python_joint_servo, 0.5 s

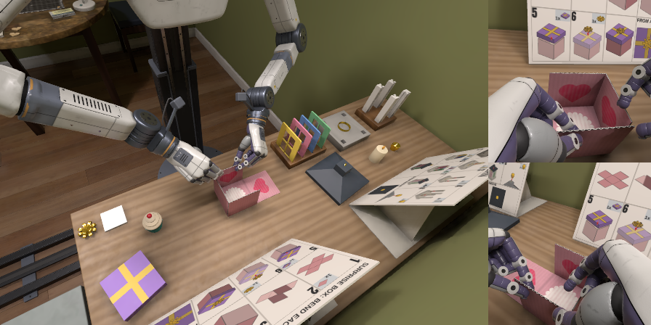R joints 76 45 -134 114 144 34 -23, 432 -78 116, 0 57 -82, 97 21 14, 11, tips 15 28 125, 15 65 125, 6 44 74, -10 40 66, -22 39 60. L joints 8 31 -54 106 -2 -33 91, 433 -5 81, 7 -71 -70, -100 -9 -2, 0, tips 16 -42 124, 17 -52 125, 7 -45 62, -10 -42 56, -22 -41 51. Torso joints 844. Camera 796 -249 687, -48 36 -80, 50 86 8
right.servo_j([1.333, 0.786, -2.331, 1.981, 2.516, 0.587, -0.408])
right.gripper.move(0.011)
right.move_thumb(0.015, 0.028, 0.125)
right.move_index(0.015, 0.065, 0.125)
right.move_middle(0.006, 0.044, 0.074)
right.move_ring(-0.010, 0.040, 0.066)
right.move_little(-0.022, 0.039, 0.060)
left.servo_j([0.142, 0.550, -0.950, 1.859, -0.034, -0.568, 1.587])
left.gripper.move(0.000)
left.move_thumb(0.016, -0.042, 0.124)
left.move_index(0.017, -0.052, 0.125)
left.move_middle(0.007, -0.045, 0.062)
left.move_ring(-0.010, -0.042, 0.056)
left.move_little(-0.022, -0.041, 0.051)
torso.move(0.844)

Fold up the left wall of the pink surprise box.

right.servo_j([1.194, 0.743, -2.246, 1.997, 2.697, 0.825, -0.292])
right.gripper.move(0.012)
right.move_index(0.015, 0.066, 0.126)
right.move_middle(0.006, 0.044, 0.075)
left.servo_j([0.143, 0.549, -0.952, 1.850, -0.032, -0.567, 1.586])
left.move_thumb(0.021, -0.073, 0.108)
left.move_index(0.025, -0.019, 0.104)
left.move_little(-0.021, -0.041, 0.051)
